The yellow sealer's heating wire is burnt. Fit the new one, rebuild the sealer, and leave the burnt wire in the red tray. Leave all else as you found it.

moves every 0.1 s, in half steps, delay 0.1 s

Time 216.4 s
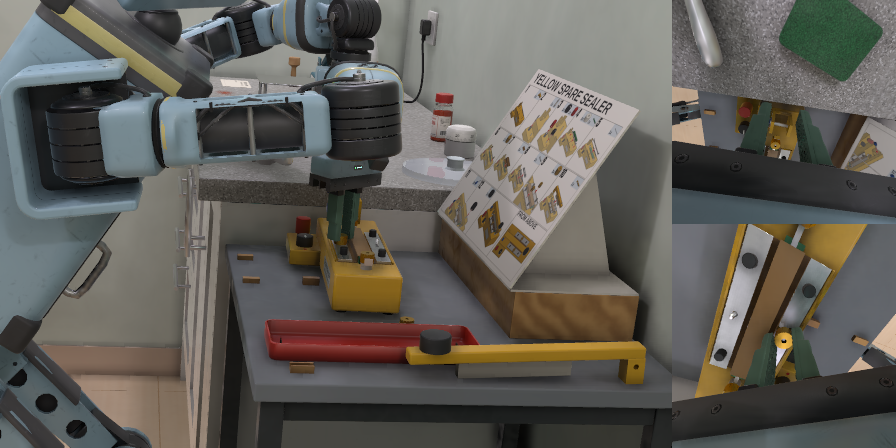C515 R511619668500600501428501431019e513560590 L511595727501600499600499510029e461554784

R502500499500400500511
R500500500500382500500
R498500501500382500500
R498500501500382500500
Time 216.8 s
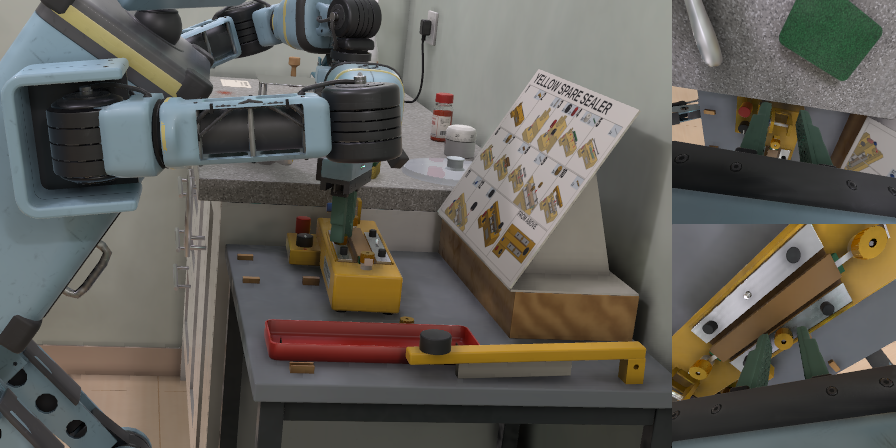C515 R512619667500600501478501403030e513561590 L511595727501600499600499510029e461554784

R500500500500384500500
R500500500500384500500
R500500500500384500500e500502497
R500500500500384500500
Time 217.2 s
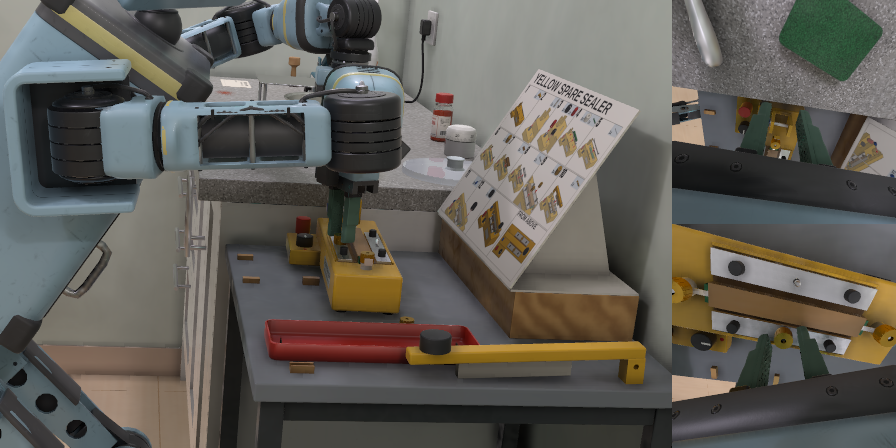C515 R512619668500600501561501421030e513564590 L511595727501600499600499510029e461554784

R500500500502384499500
R501500502503386500500
R500500500500388500500
R500500500500386500500
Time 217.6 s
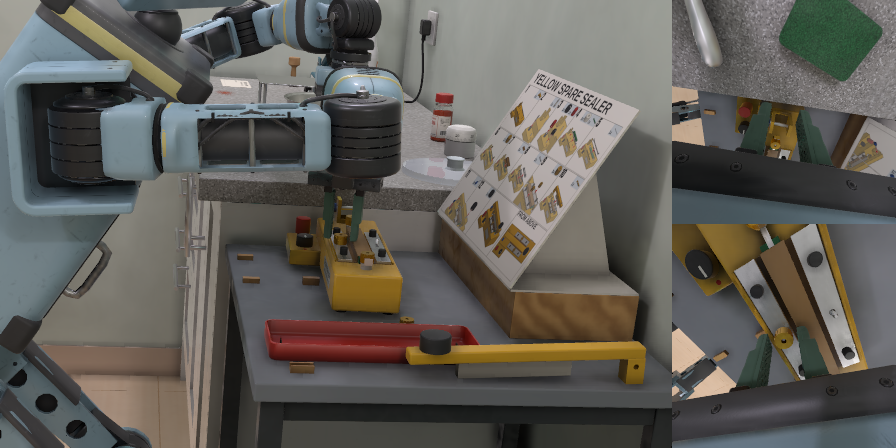C515 R512619668500600502600500506030e513566590 L511595727501600499600499510029e461554784

R498500501500382500500
R500500500500382500500
R500500500500386500500e500500500
R500500500500386500500
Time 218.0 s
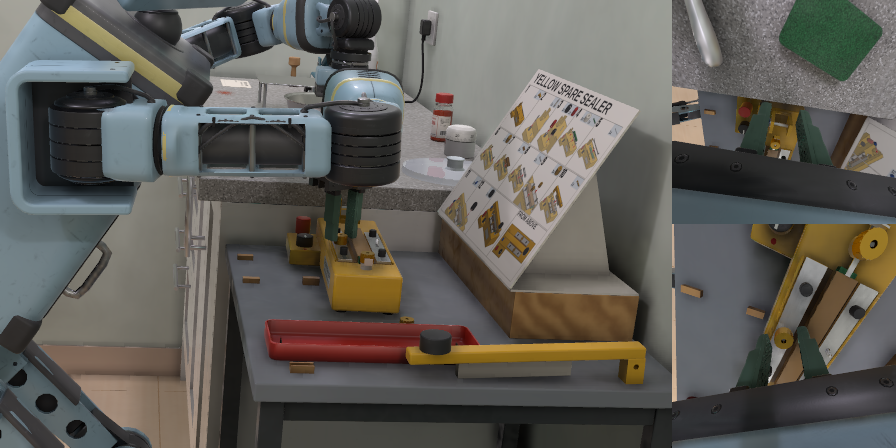C515 R512619668500600501568499573030e513568590 L511595727501600499600499510029e461554784

R500500500500386500500
R500500500500388500500
R500500500502386499500
R500500500502386499500
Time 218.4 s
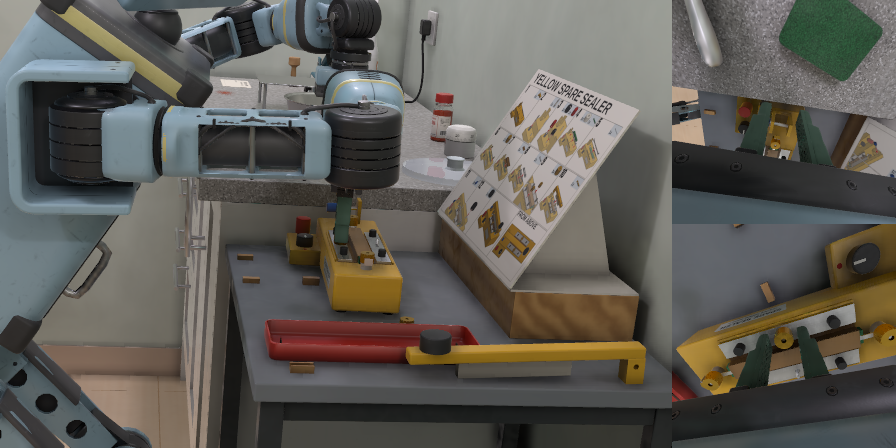C515 R512619668500600501479499598030e514569590 L511595727501600499600499510029e461554784

R500500500500388500500
R500500500500388500500
R500500500500386500500e500498500
R500500500499414498492
